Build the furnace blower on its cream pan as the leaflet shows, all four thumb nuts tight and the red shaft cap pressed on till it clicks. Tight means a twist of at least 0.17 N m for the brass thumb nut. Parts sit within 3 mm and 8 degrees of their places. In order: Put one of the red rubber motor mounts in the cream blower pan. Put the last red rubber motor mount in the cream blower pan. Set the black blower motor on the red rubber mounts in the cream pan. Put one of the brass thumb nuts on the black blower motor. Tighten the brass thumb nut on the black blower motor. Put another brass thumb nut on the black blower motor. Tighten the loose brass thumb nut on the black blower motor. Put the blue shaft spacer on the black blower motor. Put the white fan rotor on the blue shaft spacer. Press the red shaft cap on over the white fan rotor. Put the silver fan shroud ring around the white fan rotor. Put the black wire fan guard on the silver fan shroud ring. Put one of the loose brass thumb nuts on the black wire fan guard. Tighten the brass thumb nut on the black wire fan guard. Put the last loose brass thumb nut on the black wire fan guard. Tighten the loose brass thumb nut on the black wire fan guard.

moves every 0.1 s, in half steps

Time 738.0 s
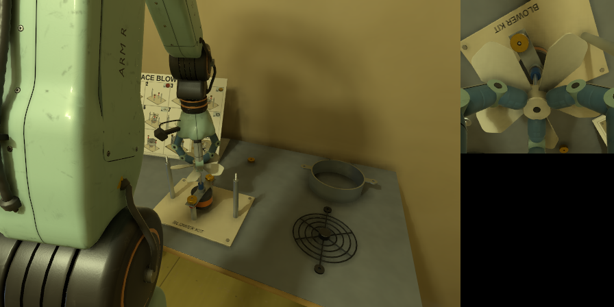C532 R479597392500600500481500598020t500481631i516509632m485508632e472472331

R504516498
Rt500503498i494496497m507496496
R500500500t500502499i496497498m505497497
hold
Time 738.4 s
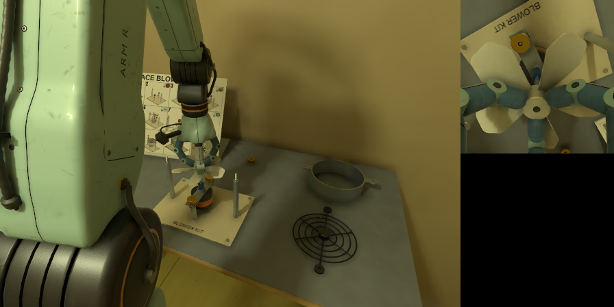C532 R479598392500600500481500598021t500480632i517508632m485508632e473473333

hold
R501504502500496500500
R503506501
R502508499
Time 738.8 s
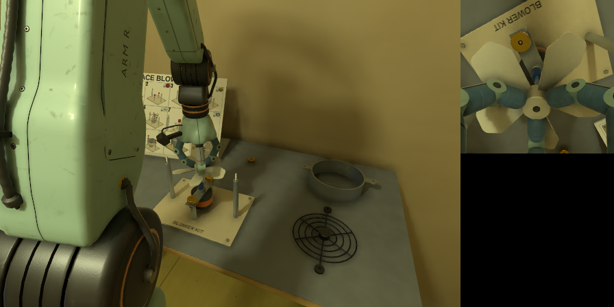C532 R480599392500600500479500598021t500480632i517508632m485508632e473473333

R500506500
R500506500
R500506500
R500506500
